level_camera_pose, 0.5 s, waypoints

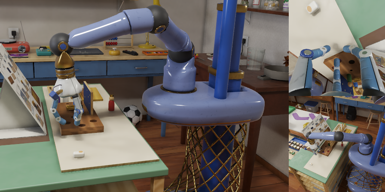R -224 434 1129, 10 99 4, -70 4 71, 39, tips 0 -28 147, 23 14 146, -24 14 147. Base. Camera 521, 1 29 96, 100 -4 0
R444609532510599504430504571039t500500500i500500500m500500500 B500500500

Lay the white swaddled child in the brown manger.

R452614502505600502431502572039i500499500m499500499
